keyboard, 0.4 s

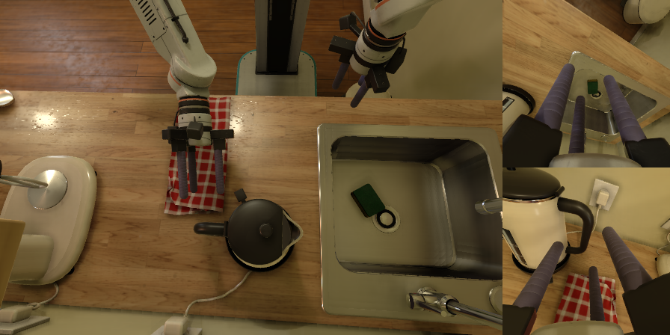R -133 518 109, 4 34 -94, -48 -82 -32, 72. L 209 520 344, 0 100 0, 80 0 60, 55. Camera 1601, -4 96 29, 100 5 0

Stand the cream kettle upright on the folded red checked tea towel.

R> a4 f11 s35 x5
